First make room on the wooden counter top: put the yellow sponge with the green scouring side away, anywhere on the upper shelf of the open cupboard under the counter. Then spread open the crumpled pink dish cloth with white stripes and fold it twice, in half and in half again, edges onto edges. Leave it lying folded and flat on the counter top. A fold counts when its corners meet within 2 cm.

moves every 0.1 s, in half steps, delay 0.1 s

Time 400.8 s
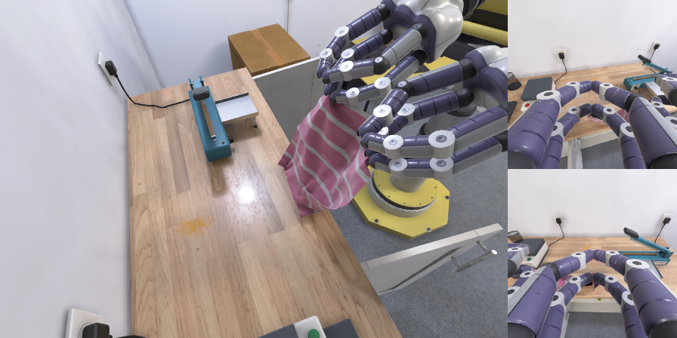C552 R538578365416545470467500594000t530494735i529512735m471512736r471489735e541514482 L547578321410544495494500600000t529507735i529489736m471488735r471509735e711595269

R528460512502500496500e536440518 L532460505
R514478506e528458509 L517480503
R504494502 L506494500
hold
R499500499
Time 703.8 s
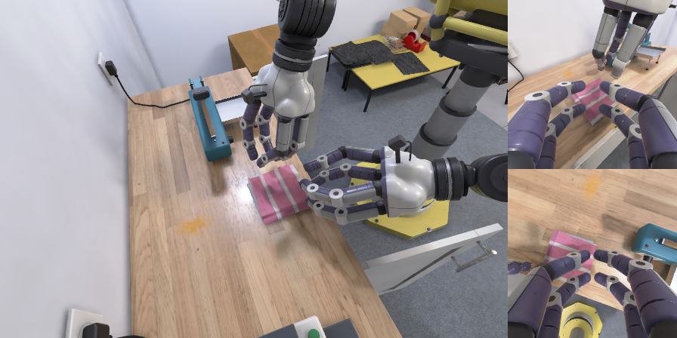C552 R498630362474594479437500577007t529484735i529516734m471516735r471484735e528529495 L527630336409536521528515595030t529528734i529472735m471472735r471528735e710585268

R480490502500480500500 L511494553495464494500
R481492504499480499500e491508520 L512496560495464494500
R483490502499478499500 L516496570497462494500
R484492504499476501500 L523500580502462496500
R489498502499476501500 L526506586506466497500
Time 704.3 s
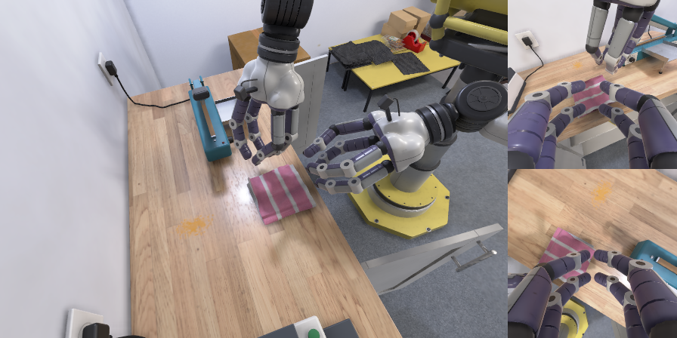C552 R494627362479594473423500563007t529484735i529516734m471516735r471484735e525531501 L532629349410542491499519598030t529528734i529472735m471472735r471528735e694596276

R494498500500476500500 L528508589510472502500
R499498499500480500500 L527510581511478503500
R497498500500486500500 L521508566510484502500
L509506538506490500500
R500500500497498500500 L501504518503496500500
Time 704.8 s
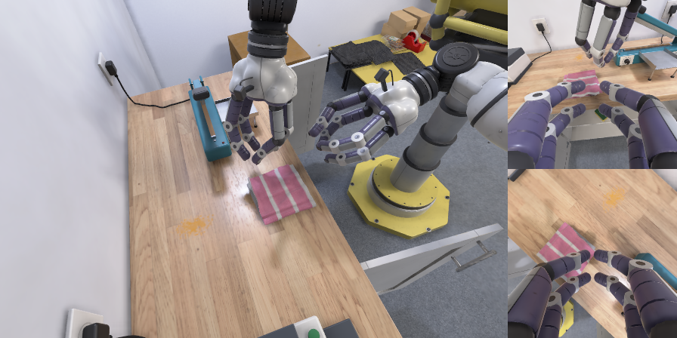C552 R493626362484594470412500547007t529484735i529516734m471516735r471484735e523535504 L539630368414544474477510597030t529528734i529472735m471472735r471528735e675604290

hold
R501500499500500500500
hold
Rt500498500i500502500m500502500r500498500
R496504496504506502500t500496500i500504500m500504500r500496500 L487502498497502500500
